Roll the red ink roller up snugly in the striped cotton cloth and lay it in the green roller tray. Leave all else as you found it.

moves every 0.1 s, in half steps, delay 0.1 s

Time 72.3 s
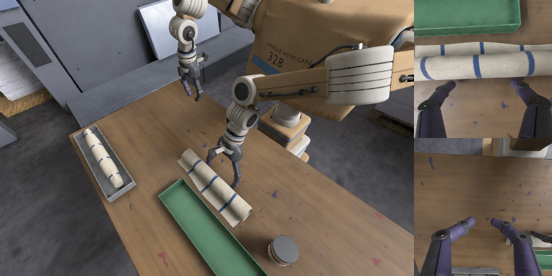C551 R484615397500600500566500425028t500477646i500522646e477528449 L507646328474594477434500575104t500560646i500440647e567552323

L494488492
L494486492498500501500
L494486492t500501500
L492486490499500502500
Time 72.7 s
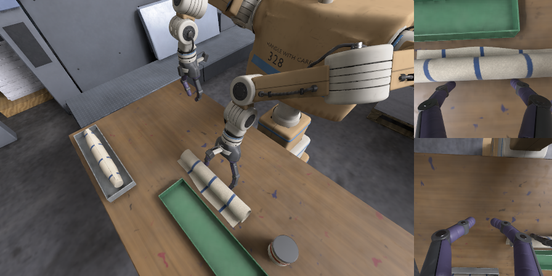C551 R484615397500600500566500425028t500477646i500522646e477528449 L505644327474594477434500575104t500560646i500440647e567551324

L492486490499500502500
L492486490
L492486490499500502500
L491488489
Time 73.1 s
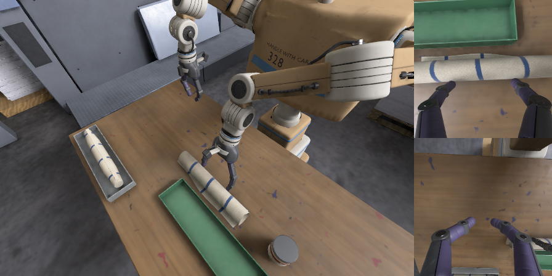C551 R484615397500600500566500425028t500477646i500522646e477528449 L503641325473593476434500575104t500561646i500440647e567550324

L491488489499500502500
L491488489
L489488489498500501500
L489488489
